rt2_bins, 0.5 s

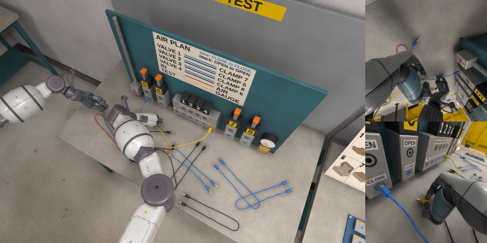R 900 121 810, 30 9 -95, 36 -93 2, 0, tips 24 43 133, 28 70 136, 9 54 82. L 823 344 932, 21 -98 -3, 0 -3 100, 8, tips 24 -38 134, 26 -79 136, 8 -55 93. Base. Camera 468 -347 1949, 40 25 -88, 49 -87 -3

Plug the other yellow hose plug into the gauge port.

0 128 128 143 128 128 128 255 128 127 129 128 128 128 128 128 130 128 128 128 128 128 128 236 128 128 128 128 128 128 128 128 128 128 128 128
